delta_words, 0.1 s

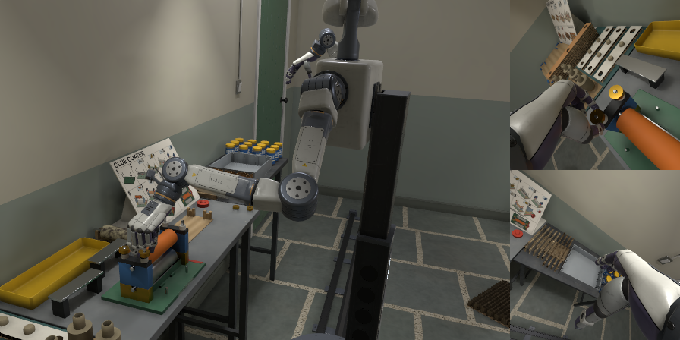R 209 186 1913, 0 100 0, -91 0 40, 96, tips 15 -12 123, 21 106 124, 4 106 125, -13 107 122, -28 104 102. L -269 540 976, 0 100 0, 66 0 75, 12, tips 12 -29 124, 17 -66 125, 6 -45 69, -10 -42 62, -22 -41 56. Base. Camera 701, 1 30 95, 100 -4 0

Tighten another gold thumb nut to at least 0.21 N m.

R right 0 L right 0 tipaway 0 close 12t497485497i504515496m500500500r500500500l500500500 B500500500
